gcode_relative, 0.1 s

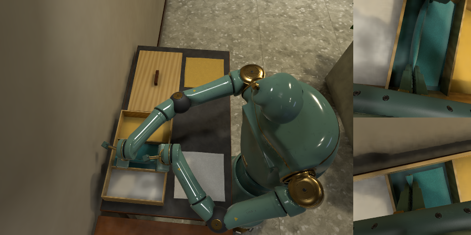R 710 -130 836, 24 -27 -93, -32 -93 19, 4. L 559 -78 836, 30 -29 -91, -32 -93 19, 4. Base. Camera 574 370 1958, -12 -50 -86, -97 23 0

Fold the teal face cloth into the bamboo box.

T1 G91 G1 X0.7 Y1.0 Z-1.9 A-0.3 B0.2 C0.0 S2.3
T2 G91 G1 X0.6 Y1.7 Z-1.9 A-0.4 B0.1 C0.0 S1.5
